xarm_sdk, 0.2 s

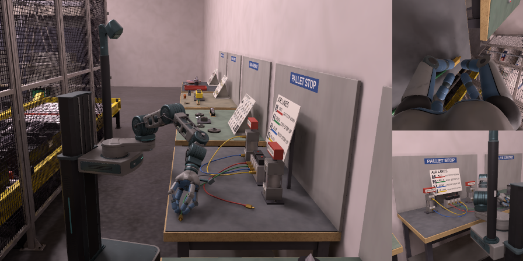R 556 -451 37, -7 -75 -65, -75 -40 53, 28, tips 0 -23 157, 23 0 157, 0 24 158, -24 0 157. Base. Camera 891 -1670 670, -21 95 -24, 97 22 1
arm.set_servo_cartesian([555.7, -451.5, 36.8, 140.8, -32.3, -38.4])
arm.set_gripper_position(148)
arm.move_thumb(0.0, -23.1, 157.4)
arm.move_index(23.4, 0.0, 157.2)
arm.move_middle(0.0, 23.8, 157.5)
arm.move_ring(-23.6, 0.0, 157.4)
base.move(0.0, 0.0, 0.0)

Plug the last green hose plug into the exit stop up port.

arm.set_servo_cartesian([558.1, -460.4, 32.7, 140.9, -32.6, -38.2])
arm.set_gripper_position(150)
arm.move_thumb(0.0, -23.8, 157.2)
arm.move_index(23.4, 0.0, 157.0)
arm.move_middle(0.0, 23.9, 157.5)
arm.move_ring(-23.2, 0.0, 157.3)
base.move(-0.1, 0.0, 0.0)
